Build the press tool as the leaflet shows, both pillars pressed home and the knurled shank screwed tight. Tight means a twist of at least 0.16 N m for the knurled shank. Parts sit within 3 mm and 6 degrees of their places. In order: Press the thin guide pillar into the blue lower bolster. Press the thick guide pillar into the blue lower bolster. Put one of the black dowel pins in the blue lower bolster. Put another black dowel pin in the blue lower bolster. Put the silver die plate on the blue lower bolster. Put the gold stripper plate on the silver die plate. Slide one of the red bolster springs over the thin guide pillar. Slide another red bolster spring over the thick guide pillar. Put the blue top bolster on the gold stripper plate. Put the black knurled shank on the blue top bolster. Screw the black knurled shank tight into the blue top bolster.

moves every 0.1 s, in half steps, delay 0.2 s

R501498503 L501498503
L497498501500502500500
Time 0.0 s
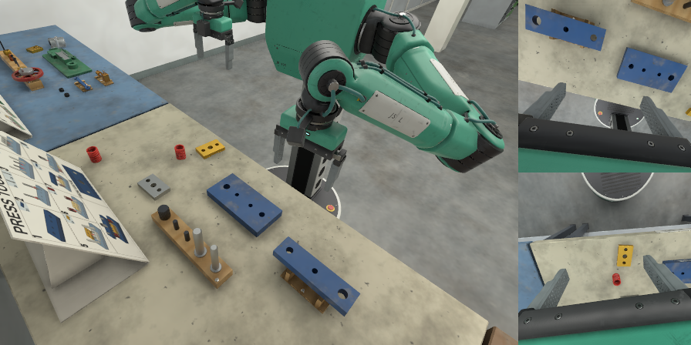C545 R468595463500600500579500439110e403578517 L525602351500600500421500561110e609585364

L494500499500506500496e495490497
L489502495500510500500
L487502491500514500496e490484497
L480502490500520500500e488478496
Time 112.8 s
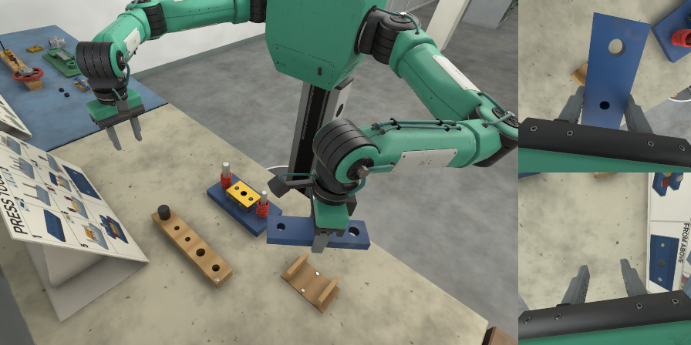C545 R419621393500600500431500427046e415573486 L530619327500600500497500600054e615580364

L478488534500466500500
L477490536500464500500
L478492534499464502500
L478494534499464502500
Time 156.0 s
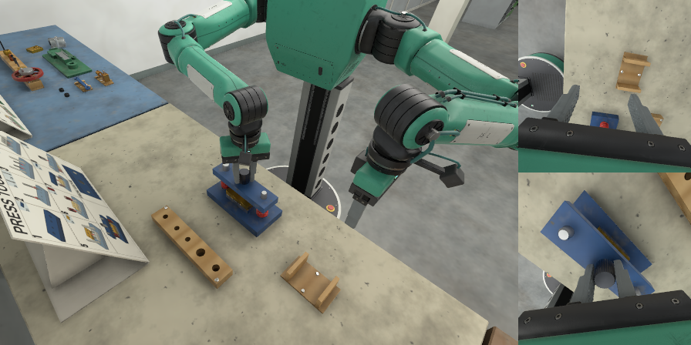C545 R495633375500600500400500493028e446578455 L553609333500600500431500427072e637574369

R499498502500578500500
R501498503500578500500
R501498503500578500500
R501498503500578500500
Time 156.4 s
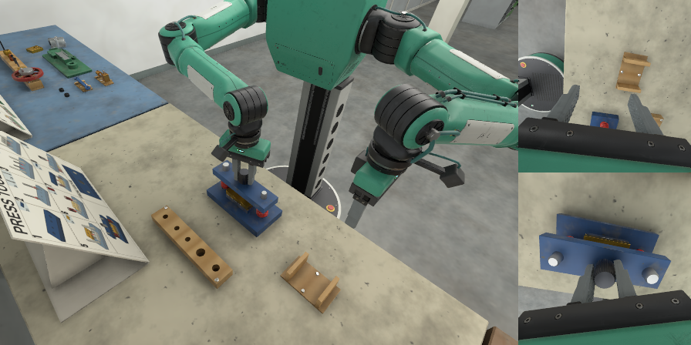C545 R495633375501600500414500551028e446579455 L553609333500600500431500427072e637574369

R500498504500578500500
R500498504500578500500
R498498504500578500500
R498498504500578500500
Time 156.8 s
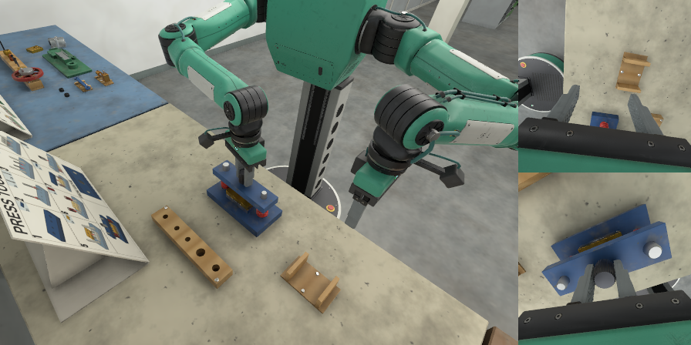C545 R495633375500600500457500590028e446580455 L553609333500600500431500427072e637574369

R498498504500578500500
R501498503500578500500
R501498503500578500500
R499498502500578500500
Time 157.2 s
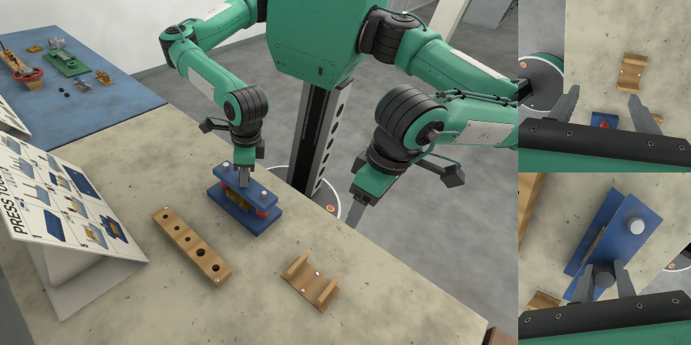C545 R495633375500600500516500599028e446581455 L553609333500600500431500427072e637574369

R498498504500562500500
R500498504500530500500
hold
hold
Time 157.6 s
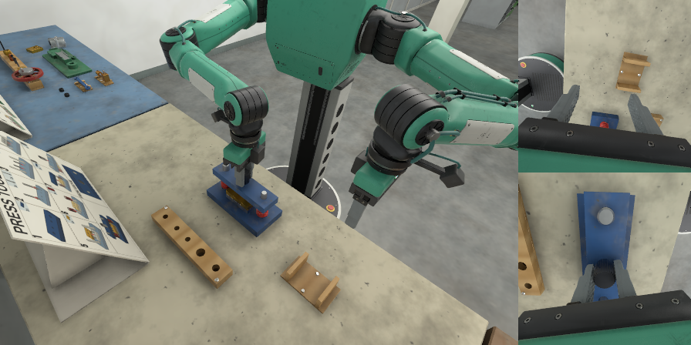C545 R495633375500600500555500583028e446582455 L553609333500600500431500427072e637574369

R500498504500500500515
hold
hold
hold
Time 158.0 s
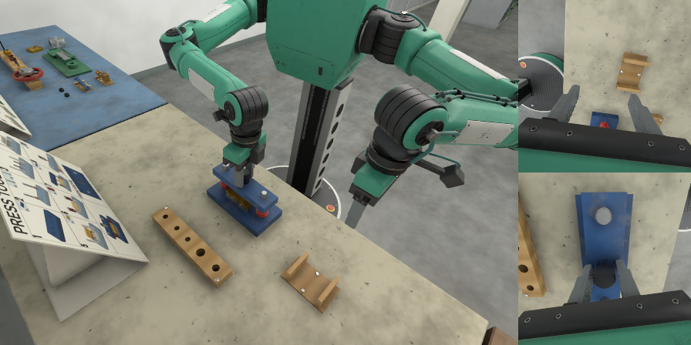C545 R495633375500600500556500583043e446582455 L553609333500600500431500427072e637574369

hold
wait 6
R499498502500486500500
R499498502500462500500
R499498502500444500500
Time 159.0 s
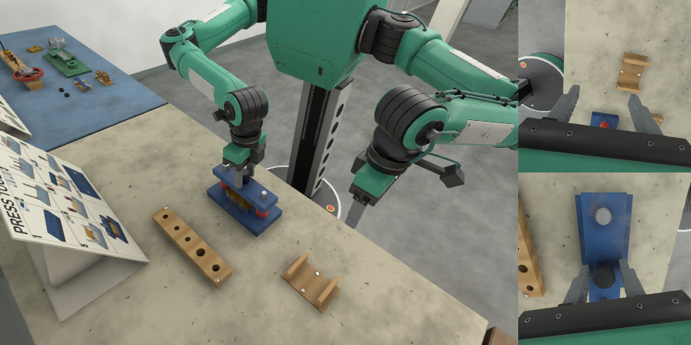C545 R495633375500600500552500586043e446582455 L553609333500600500431500427072e637574369

R498496504498440499500
R500496504498440499500
R500498504500440500500
R501500503500440500500
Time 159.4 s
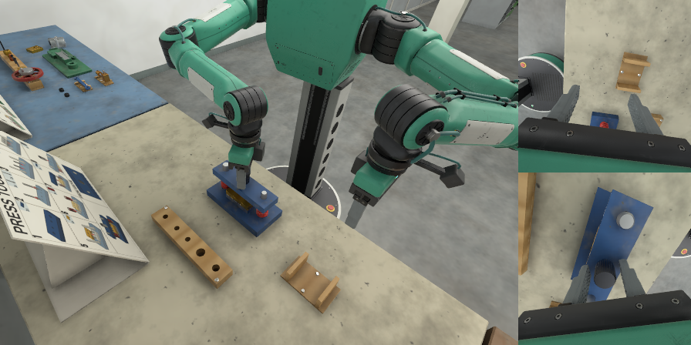C545 R495633375501600499510501599043e446581456 L553609333500600500431500427072e637574369

R501498503500438500500
R500498504500438500500
R498498504500440500500
R499498502500440500500
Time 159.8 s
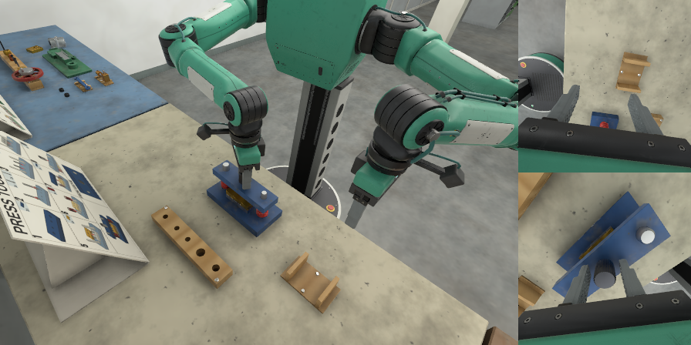C545 R495633375501600500464500593043e446580455 L553609333500600500431500427072e637574369

R499498502498440499500
R501498503498440499500
R500498504500440500500
R500498504500440500500
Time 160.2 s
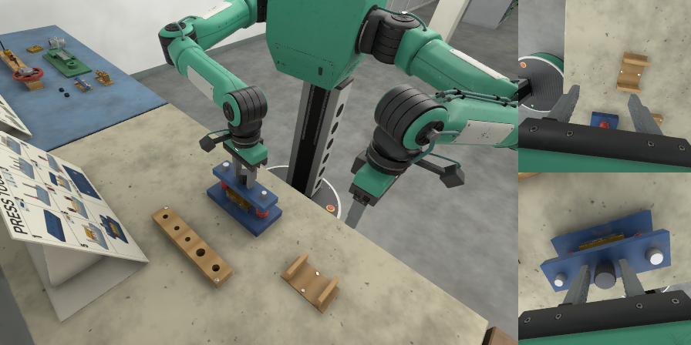C545 R495633375501600500426501568043e446579455 L553609333500600500431500427072e637574369

R501496503500440500500
R499496502500440500500
R499498502498440499500
R500498504498438499500
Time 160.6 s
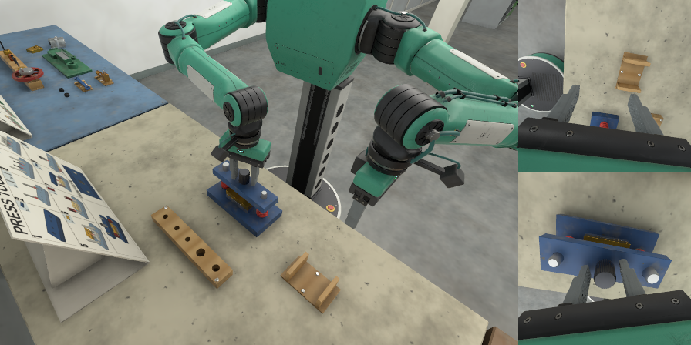C545 R495633375501600501404500528043e446578455 L553609333500600500431500427072e637574369

R500498504500438500500
R500498504500440500500
R501498503500440500500
R498498504500440500500
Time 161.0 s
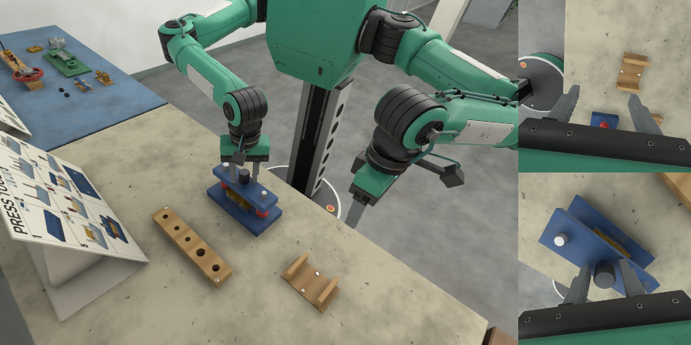C545 R495633375501600501402501481043e446577455 L553609333500600500431500427072e637574369

R498498504500440500500
R500498504498440499500
R501498503498440499500
R499498502500440500500
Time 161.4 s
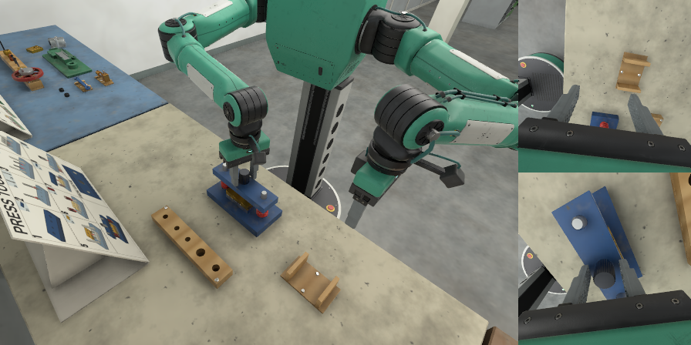C545 R495633375500600501420501439043e446576455 L553609333500600500431500427072e637574369

R499498502500452500500
hold
R500496504500496500500
hold
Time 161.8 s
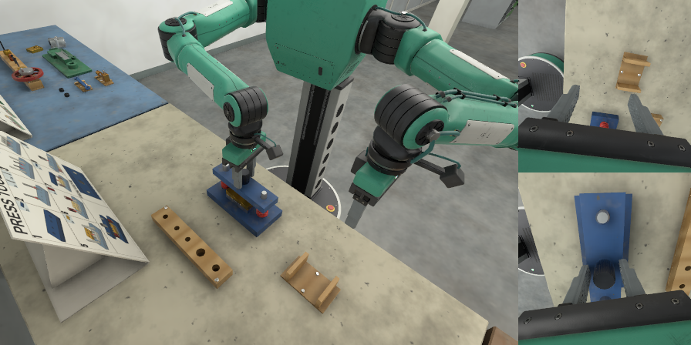C545 R495633375500600501444501417043e446576455 L553609333500600500431500427072e637574369

hold
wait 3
R501498503500500500496
hold
R498498504500500500496
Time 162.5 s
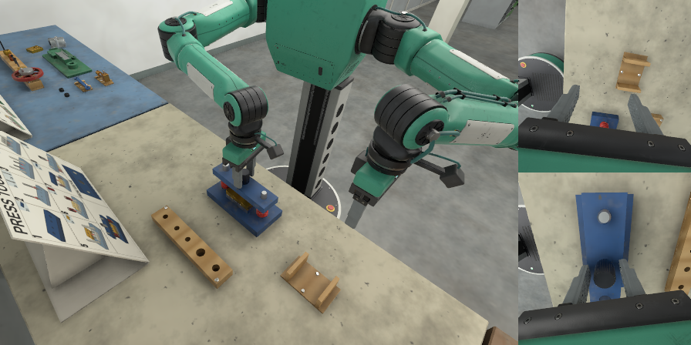C545 R495633375500600501444501417041e446576455 L553609333500600500431500427072e637574369

R498498504
R500498504498500499496
R501498503
R499498502499500502496
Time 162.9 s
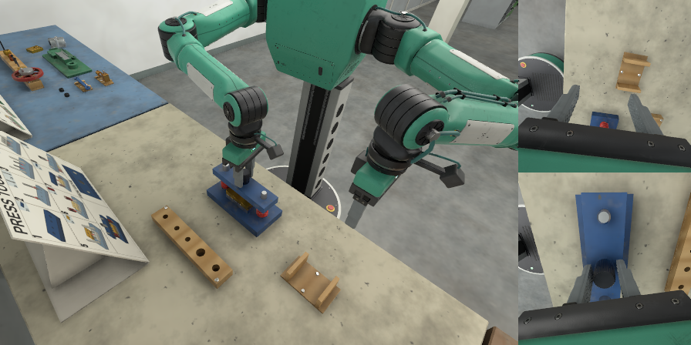C545 R495633375500600501444501417031e446576455 L553609333500600500431500427072e637574369

hold
R501498503500500500496
hold
hold
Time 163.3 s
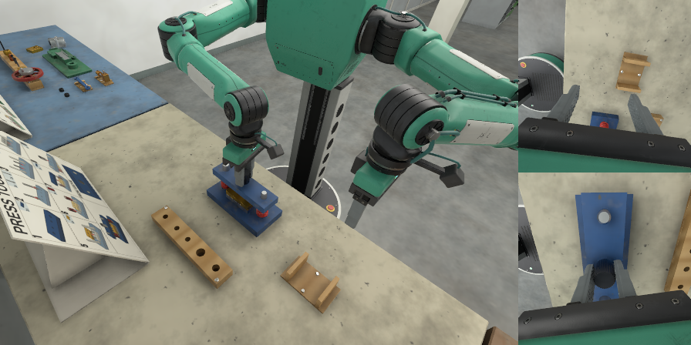C545 R495633375500600501444500417028e446576455 L553609333500600500431500427072e637574369

hold
hold
hold
hold
hold
R500498504
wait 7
R499498502500500500500
hold
hold
hold
hold
R498498504500518500500
R500498504500550500500
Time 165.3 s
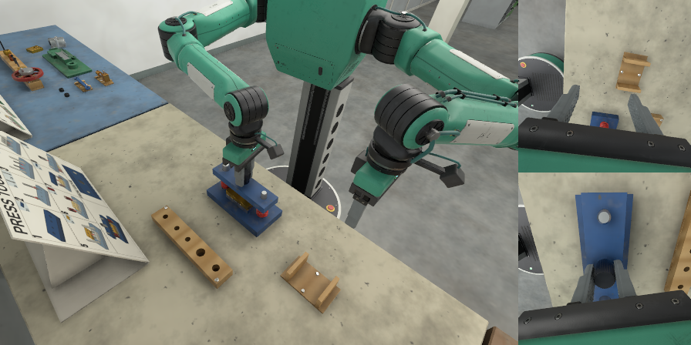C545 R495633375500600501445500417028e446576455 L553609333500600500431500427072e637574369

R500498504500570500500
R500498504500578500500
R500498504500578500500
R500498504500578500500
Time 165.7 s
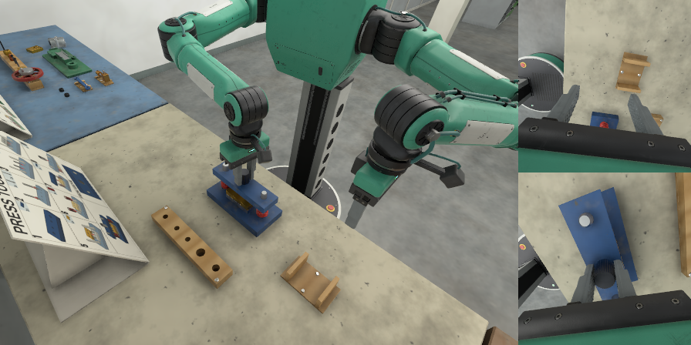C545 R495633375500600501413500451028e446576455 L553609333500600500431500427072e637574369

R498498504500578500500
R499498502500578500500
R501498503500578500500
R500498504500578500500
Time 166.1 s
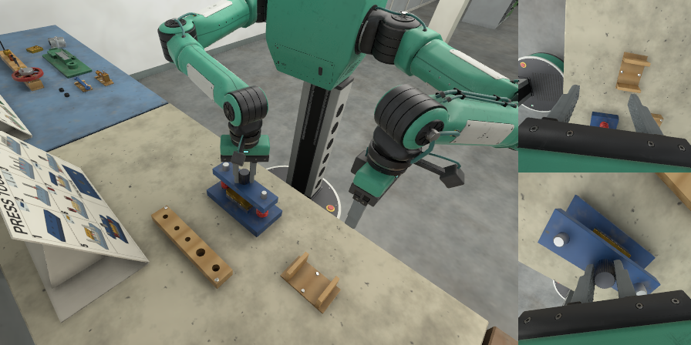C545 R495633375500600501400500508028e446577455 L553609333500600500431500427072e637574369

R500498504500578500500
R500498504500578500500
R501498503500578500500
R501498503500578500500
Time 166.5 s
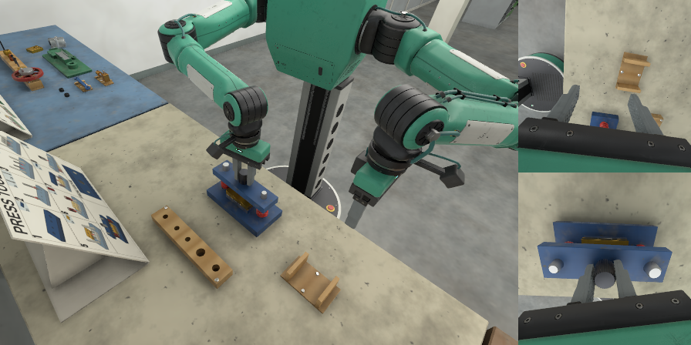C545 R495633375501600500422500563028e445578455 L553609333500600500431500427072e637574369

R501498503500578500500
R501498503500578500500
R501498503500578500500
R499498502500578500500
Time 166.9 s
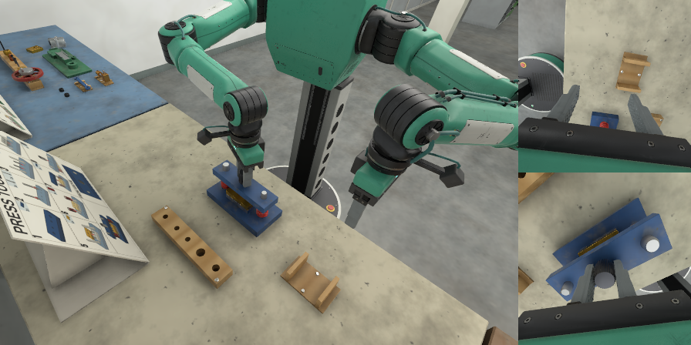C545 R495633375501600500472500596028e446579455 L553609333500600500431500427072e637574369

R500498504500578500500
R500498504500578500500
R501498503500578500500
R501498503500560500500
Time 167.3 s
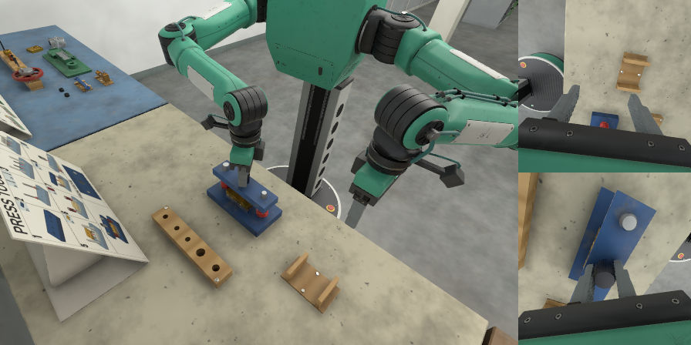C545 R495633375500600500530500595028e446580455 L553609333500600500431500427072e637574369

R501498503500530500500
hold
hold
R501498503500500500515
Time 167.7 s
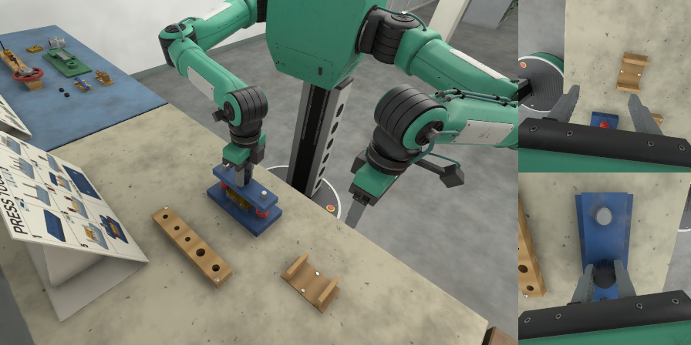C545 R495633375500600500556500583028e446580455 L553609333500600500431500427072e637574369

hold
hold
R498498504
hold
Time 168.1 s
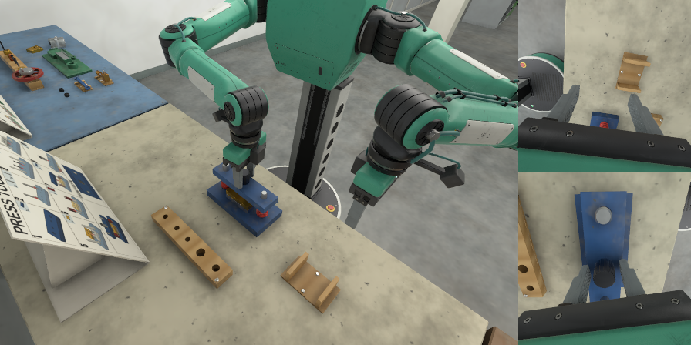C545 R495633375500600500556500583043e446580455 L553609333500600500431500427072e637574369

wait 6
R500498504500486500500
R500498504500462500500
R499498502500444500500
R499498502500440500500
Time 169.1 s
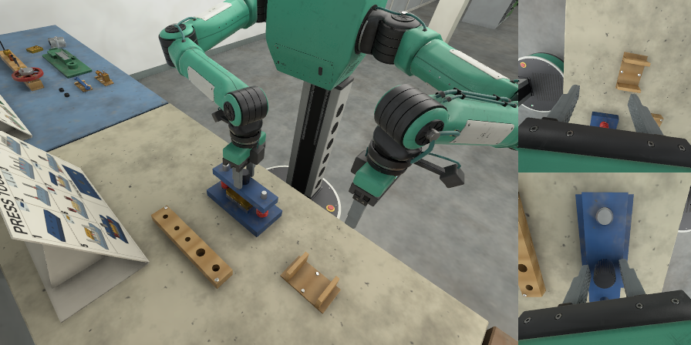C545 R495634375500600500549500587043e446580455 L553609333500600500431500427072e637574369

R500498504498440499500
R500498504498440499500
R500498504500440500500
R501496503500438500500
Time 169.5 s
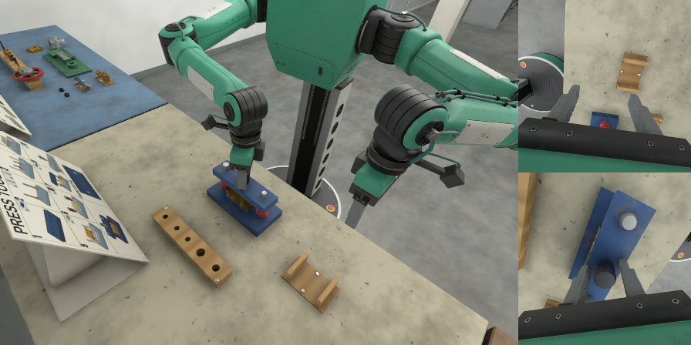C545 R495634375501600500505500600043e445579455 L553609333500600500431500427072e637574369

R499496502500440500500
R499498502500440500500
R501498503500440500500
R501498503498440499500
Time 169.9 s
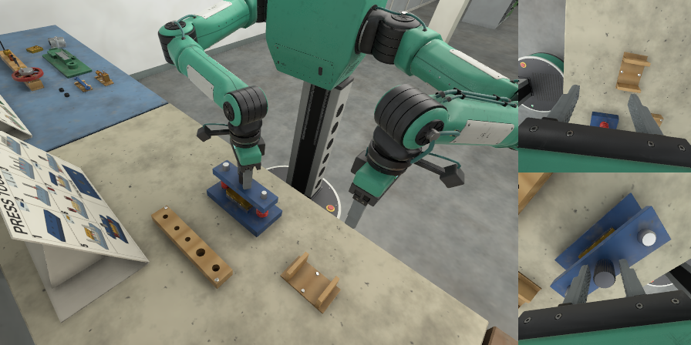C545 R495633375501600500460500592043e446578455 L553609333500600500431500427072e637574369

R500498504498438499500
R500498504500438500500
R500498504500440500500
R500498504500440500500
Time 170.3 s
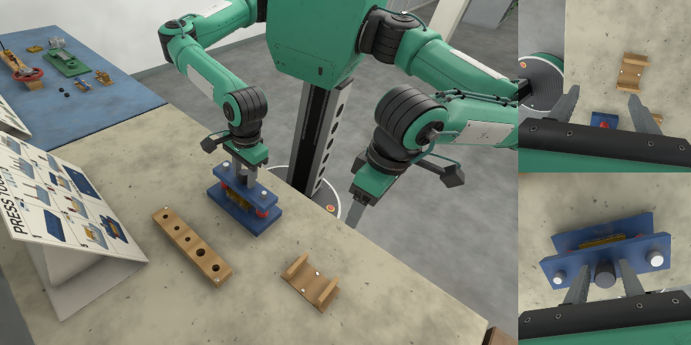C545 R495633375501600500423501563043e446577455 L553609333500600500431500427072e637574369

R498498504500440500500
R499498502500440500500
R499498502498440499500
R499498502498440499500
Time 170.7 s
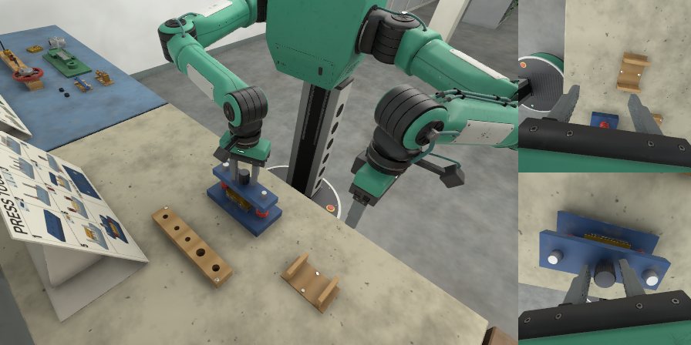C545 R495633376501600501402500522043e446576455 L553609333500600500431500427072e637574369

R498498504500440500500
R500496504500440500500
R501496503500440500500
R501498503500440500500
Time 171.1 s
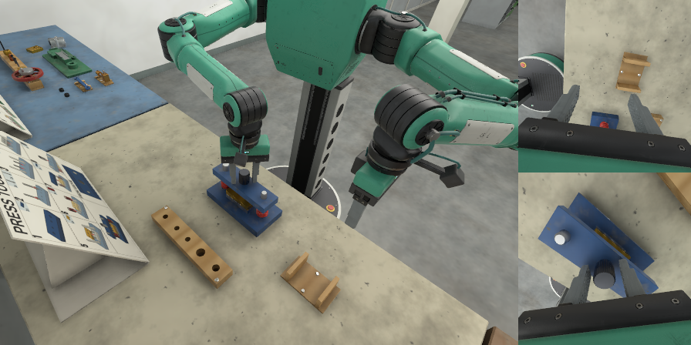C545 R495634375500600501403501476043e446576455 L553609333500600500431500427072e637574369

R500498504498438499500
R498498504498438499500
R498498504500440500500
R501498503500454500500
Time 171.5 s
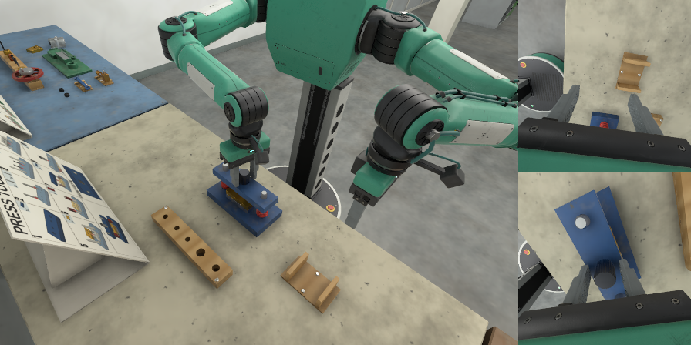C545 R495633376500600501424501435043e445575455 L553609333500600500431500427072e637574369

R501498503500478500500
hold
hold
hold
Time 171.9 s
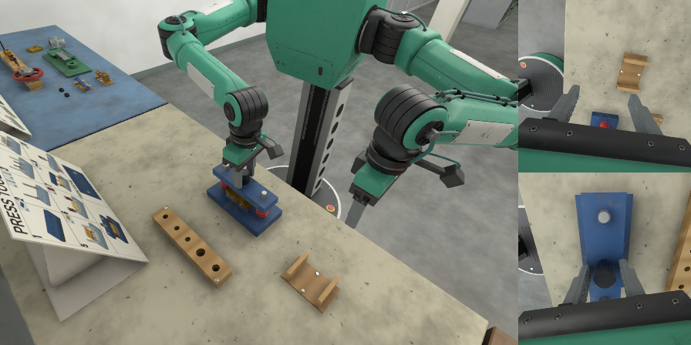C545 R495633375500600501444501417043e446575455 L553609333500600500431500427072e637574369

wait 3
R499498502500500500496
hold
R500498504500500500496
R500498504
R500498504498500499496
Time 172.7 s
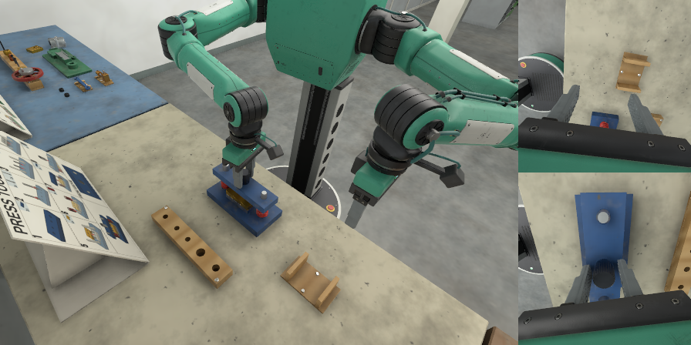C545 R495633375500600501444501417035e446575455 L553609333500600500431500427072e637574369

hold
R499498502500500500496
hold
R501498503499500502496
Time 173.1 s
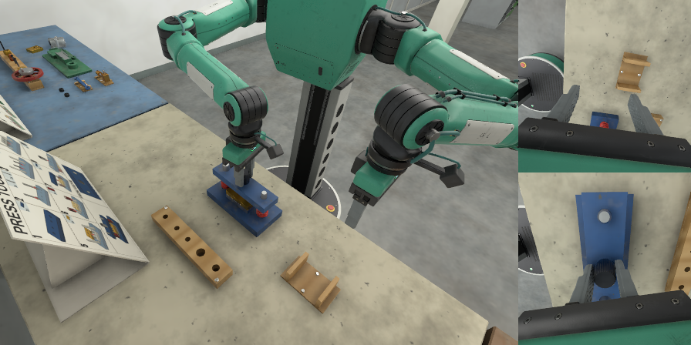C545 R495633375500600501444501417028e446575455 L553609333500600500431500427072e637574369

hold
hold
R499498502
hold
hold
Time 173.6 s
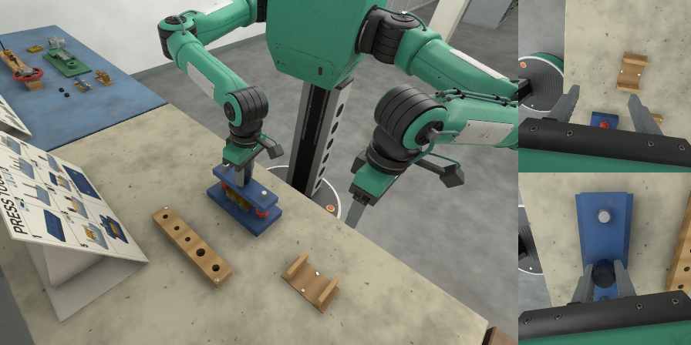C545 R495633375500600501444500417028e446575455 L553609333500600500431500427072e637574369

hold
hold
R500498504
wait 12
R498498504500518500500
R500498504500550500500
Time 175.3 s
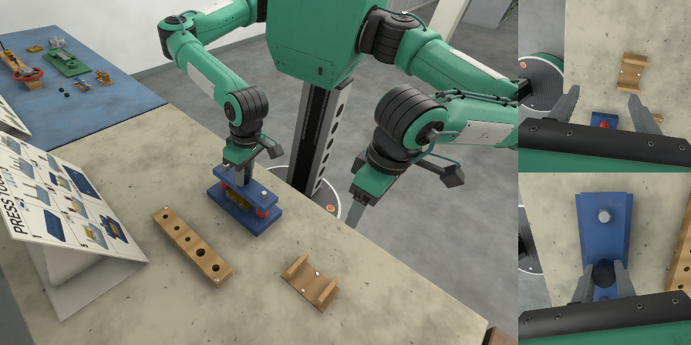C545 R495633376500600500444500417028e446575455 L553609333500600500431500427072e637574369

R501498503500572500500
R501498503500578500500
R501498503500578500500
R501498503500578500500
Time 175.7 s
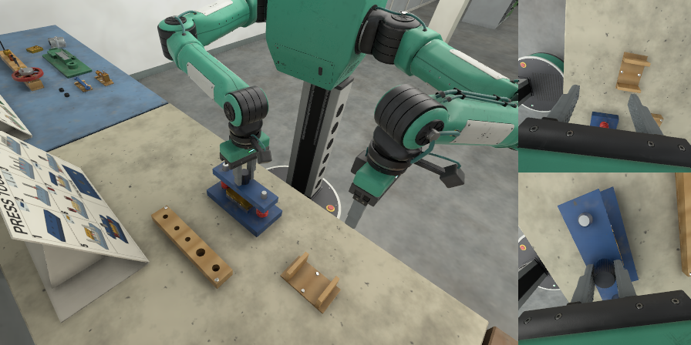C545 R495633376500600501412500452028e446575455 L553609333500600500431500427072e637574369

R501498503500578500500
R499498502500578500500
R499498502500578500500
R499498502500578500500
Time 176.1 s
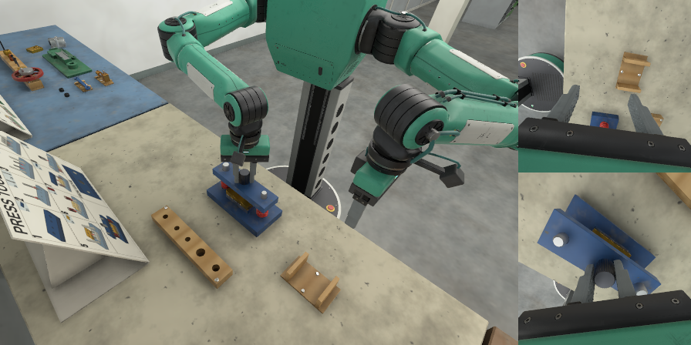C545 R495633376500600501400500509028e446576455 L553609333500600500431500427072e637574369

R501498503500578500500
R501498503500578500500
R501498503500578500500
R498498504500578500500
